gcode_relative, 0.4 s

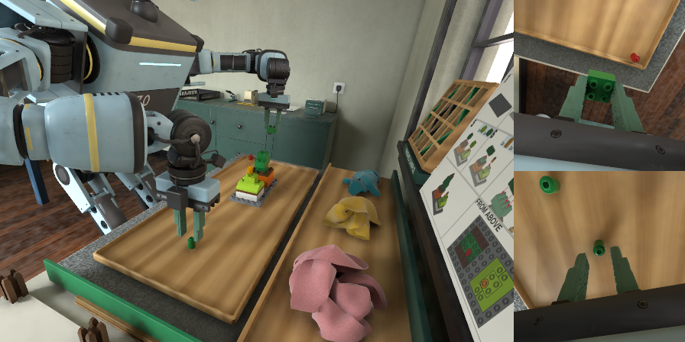R 455 -284 47, 0 0 -100, 100 4 0, 28. L 427 286 153, 0 0 -100, -100 -4 0, 31. Base. Camera 721 -639 373, -32 86 -39, 93 37 7

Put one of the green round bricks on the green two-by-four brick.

T1 G91 G1 X0.7 Y-1.1 Z-6.0
T2 G91 G1 X0.0 Y0.0 Z0.0 A0.0 B0.0 C0.0 S0.0
